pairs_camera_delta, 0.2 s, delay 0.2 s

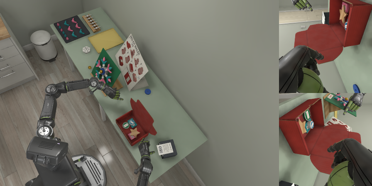R 63 375 1423, 50 -8 86, -60 -75 28, 71, tips 15 -12 123, 15 105 124, 6 43 74, -10 40 66, -21 39 59. L -165 7 1581, 65 -1 76, -50 -76 42, 71, tips 15 12 123, 15 -104 124, 6 -43 74, -10 -40 66, -21 -39 60. Base. Camera 2444, 10 -47 -88

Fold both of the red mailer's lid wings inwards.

R: position x=+69 y=-1 z=-3 rotation rx=+5.5 ry=+3.8 rz=-3.0 index index_x=+0 index_y=+0 index_z=+0 middle middle_x=+0 middle_y=+0 middle_z=+0 ring ring_x=+0 ring_y=+0 ring_z=+0 little little_x=+0 little_y=+0 little_z=+0 | L: position x=+19 y=-15 z=+7 rotation rx=+1.2 ry=+2.6 rz=-0.7 grip=+1 thumb thumb_x=+0 thumb_y=+0 thumb_z=+0 index index_x=+1 index_y=-2 index_z=+0 middle middle_x=+0 middle_y=-1 middle_z=+0 ring ring_x=+0 ring_y=+0 ring_z=+0 little little_x=+0 little_y=+0 little_z=-1 | base forward=+0 left=+0 turn_left=+0.0
